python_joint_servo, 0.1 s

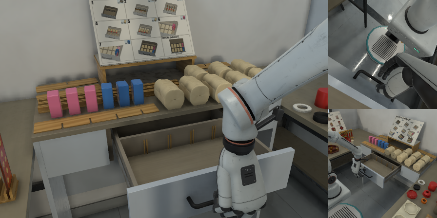R joints -5 -5 139 -15 55 170, 427 5 61, 58 0 -82, -82 0 -58, 24, tips 21 43 177, 33 89 178, 9 89 178, -14 57 94, -30 55 85. Torso joints 390. Base. Camera -25 335 583, 85 -29 -44, -34 -94 -1
arm.servo_j([-0.080, -0.087, 2.434, -0.253, 0.963, 2.959])
arm.gripper.move(0.024)
arm.move_thumb(0.021, 0.043, 0.177)
arm.move_index(0.033, 0.089, 0.178)
arm.move_middle(0.009, 0.089, 0.178)
arm.move_ring(-0.014, 0.057, 0.094)
arm.move_little(-0.030, 0.055, 0.085)
torso.move(0.390)
base.move(0.000, 0.000, 0.000)

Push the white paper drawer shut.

arm.servo_j([-0.078, -0.063, 2.426, -0.246, 0.944, 2.961])
arm.move_little(-0.030, 0.055, 0.084)
